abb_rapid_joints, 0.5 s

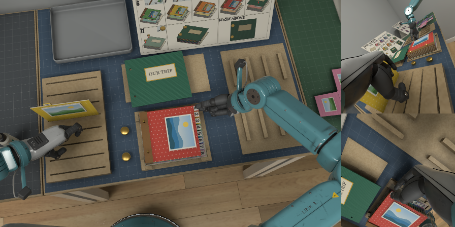R joints 105 72 -109 104 111 -57 120, 494 -277 37, 15 89 -43, -6 -42 -91, 3, tips 15 34 124, 16 60 125, 6 44 74. L joints 96 63 -100 136 49 -28 39, 432 93 82, 12 -32 -94, -57 75 -33, 27, tips 16 -18 107, 16 -77 107, 6 -43 74. Torso joints 207. Base. Camera 199 -143 979, 29 -4 -95, -14 -99 0
T_ROB_R: MoveAbsJ [104.8,72.4,-108.9,103.8,111.2,-56.6,120.4], vmax, fine, tool0;
T_ROB_R: g_MoveTo 2.7;
T_ROB_R: Set_thumb [15.2,33.9,124.3];
T_ROB_R: Set_index [16.1,59.6,125.1];
T_ROB_R: Set_middle [6.3,43.7,74.3];
T_ROB_L: MoveAbsJ [96.0,63.5,-99.6,135.8,49.2,-28.5,39.2], vmax, fine, tool0;
T_ROB_L: g_MoveTo 27.5;
T_ROB_L: Set_thumb [16.0,-17.5,106.8];
T_ROB_L: Set_index [16.2,-76.7,107.5];
T_ROB_L: Set_middle [6.3,-43.3,74.1];
Set_torso [206.7];
Set_base [0.0,0.0,0.0];

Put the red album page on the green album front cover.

T_ROB_R: MoveAbsJ [104.4,70.9,-108.8,104.6,110.1,-55.6,122.9], vmax, fine, tool0;
T_ROB_R: g_MoveTo 2.9;
T_ROB_R: Set_thumb [15.4,33.8,124.3];
T_ROB_R: Set_index [16.1,59.8,125.3];
T_ROB_R: Set_middle [6.6,43.6,74.0];
T_ROB_L: g_MoveTo 27.2;
T_ROB_L: Set_thumb [15.6,-16.9,106.7];
T_ROB_L: Set_index [16.3,-76.6,107.6];
T_ROB_L: Set_middle [6.3,-43.3,74.2];
